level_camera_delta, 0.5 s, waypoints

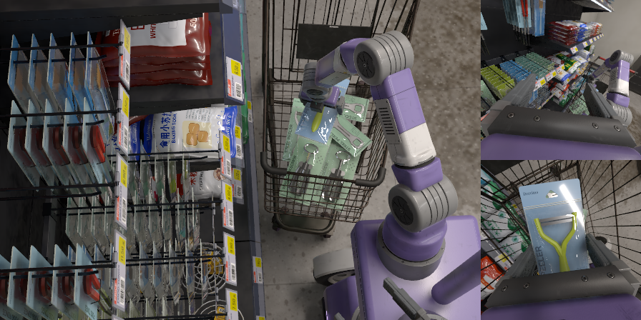R 235 1613 862, 20 96 18, 93 -13 -34, 92. L 205 1063 196, -55 26 79, 82 3 57, 94. Camera 2379, 0 92 39, 100 0 0

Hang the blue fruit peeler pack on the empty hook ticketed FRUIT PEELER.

R445328422523478510493 L500500500
